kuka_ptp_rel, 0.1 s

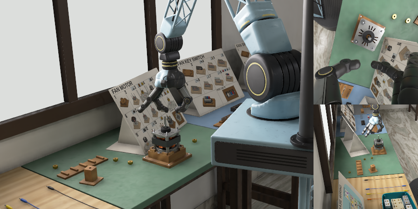R joints 41 32 7 117 -6 31 -34, 529 -333 973, 0 0 -100, 100 8 0, 26, tips 0 -26 157, 30 122 159, 0 24 160, -30 124 157. Torso joints 580. Base. Camera -184 1257 1524, 42 -86 -29, -90 -42 -6

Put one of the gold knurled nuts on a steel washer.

PTP_REL {A1 -0.47, A2 0.07, A3 -1.07, A4 0.02, A5 1.13, A6 -0.19, A7 2.83}
GRIP(26.2)
